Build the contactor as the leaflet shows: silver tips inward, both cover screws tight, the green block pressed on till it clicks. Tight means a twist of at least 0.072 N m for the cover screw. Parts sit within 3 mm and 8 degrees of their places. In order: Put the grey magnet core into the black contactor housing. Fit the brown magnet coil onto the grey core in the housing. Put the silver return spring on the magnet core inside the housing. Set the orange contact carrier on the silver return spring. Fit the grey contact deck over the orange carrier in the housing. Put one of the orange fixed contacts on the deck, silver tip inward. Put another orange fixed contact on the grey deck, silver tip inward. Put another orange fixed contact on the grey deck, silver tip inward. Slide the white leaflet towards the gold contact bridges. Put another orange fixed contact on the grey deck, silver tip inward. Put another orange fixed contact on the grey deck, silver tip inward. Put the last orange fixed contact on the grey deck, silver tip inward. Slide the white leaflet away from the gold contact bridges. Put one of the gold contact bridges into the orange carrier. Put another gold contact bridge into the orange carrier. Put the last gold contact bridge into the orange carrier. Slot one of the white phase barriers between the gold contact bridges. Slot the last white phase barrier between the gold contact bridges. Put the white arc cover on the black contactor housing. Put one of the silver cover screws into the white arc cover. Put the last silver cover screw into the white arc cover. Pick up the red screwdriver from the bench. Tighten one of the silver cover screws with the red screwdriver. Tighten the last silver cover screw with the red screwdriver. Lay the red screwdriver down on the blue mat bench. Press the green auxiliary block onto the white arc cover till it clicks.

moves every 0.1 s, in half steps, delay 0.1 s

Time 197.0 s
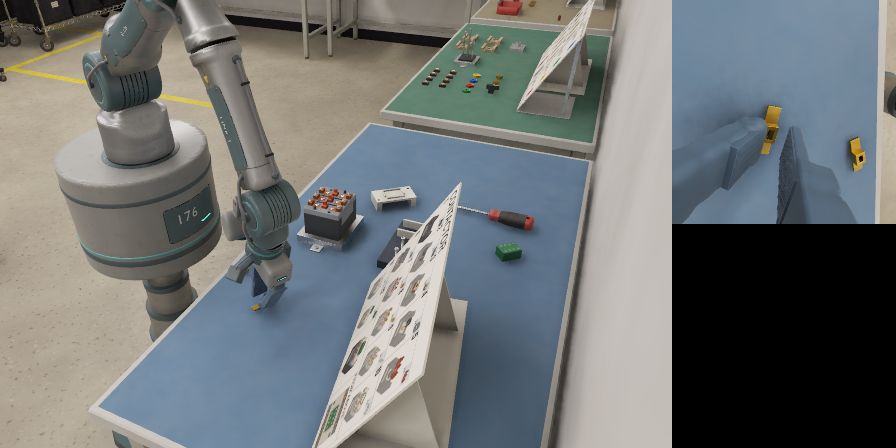C535 R459678448482595527446467578016e439535468

R501502496
R501508496
R498514499
R498516503
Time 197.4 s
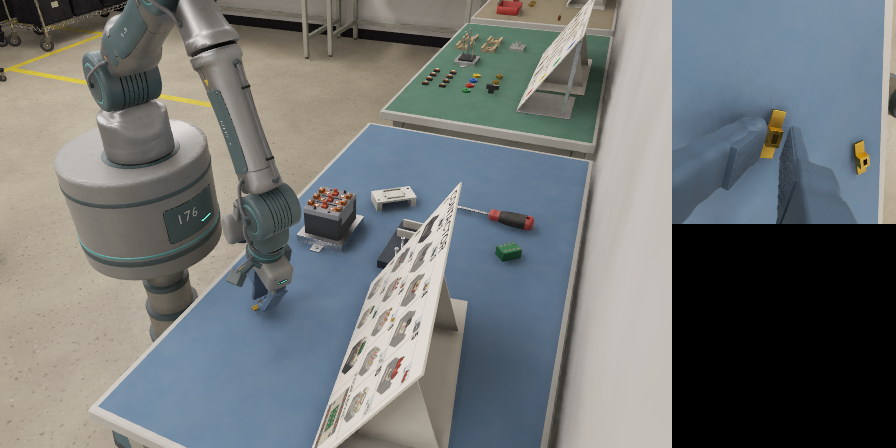C535 R459680447481594527446467578016e439537467

R498512506
R498510506
R497510505
R498508503
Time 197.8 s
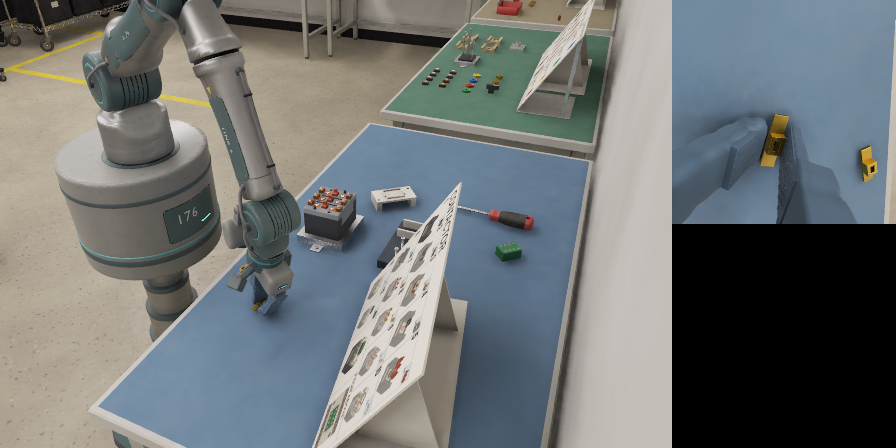C535 R459683447481594527446467578016e440539466

hold
hold
R498500503
R499500502502500501485
hold
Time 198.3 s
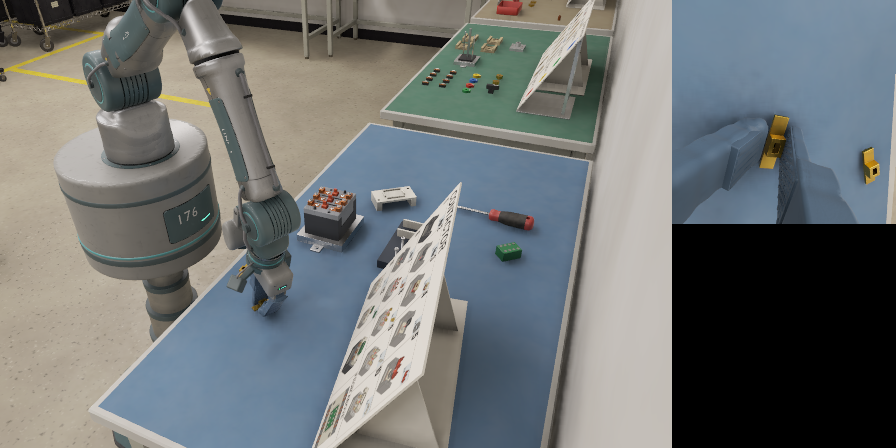C535 R459683447482595527446468578016e441539466

hold
hold
hold
hold
R501476506
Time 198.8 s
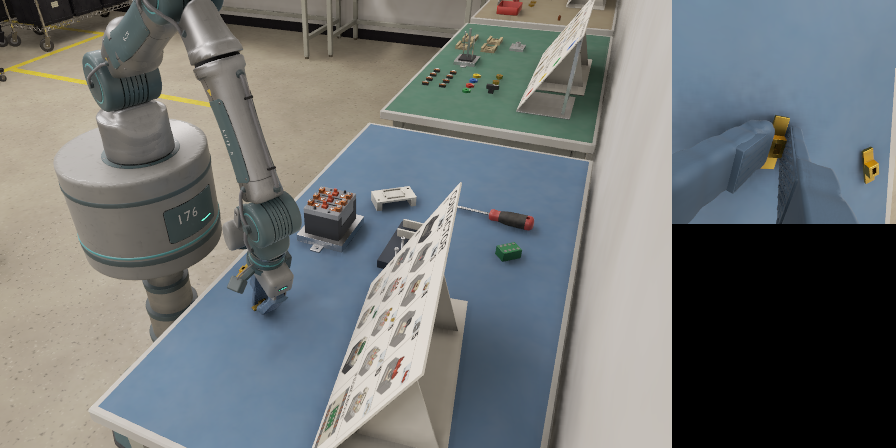C535 R459683447481594527446467577011e441539465

R504454512498496499500
R514444529498474499500
R521452547499450502500
R531460561500436503500
